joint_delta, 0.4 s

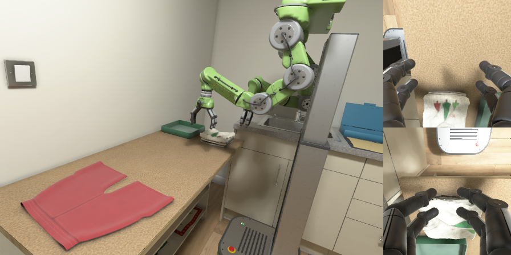R joints -24 -47 30 129 127 135 61, 250 -136 166, 10 0 -100, -3 100 0, 30, tips 18 -23 146, 18 23 147, -18 23 147, -18 -22 147. L joints -7 -27 59 81 119 149 -54, 414 154 185, 0 0 -100, 100 0 0, 99, tips 18 58 147, 18 -57 147, -18 -58 147, -18 57 147. Torso joints 837. Base. Camera -8 1129 466, 43 -86 -28, -88 -47 10

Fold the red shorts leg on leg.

R499500500500499500501501t500500500i500500500m500500500r500500500 L500502499499500500500501t500499500i500500500m500500500r500500500 B505571500
